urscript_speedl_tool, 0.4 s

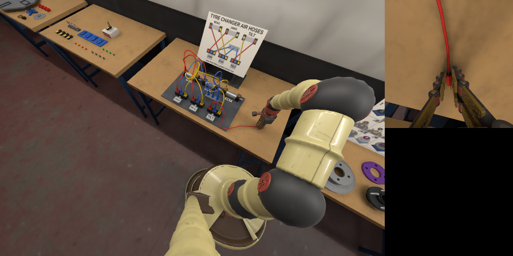R 486 832 396, 16 99 -1, 11 -1 99, 13. Base. Camera 855, 0 91 42, 100 0 0

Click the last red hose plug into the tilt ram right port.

speedl(in_tool([-0.005, 0.000, -0.018, 0.00, 0.00, 0.00]), a=5)
rq_move(255)
set_base([0.000, 0.000, 0.000])
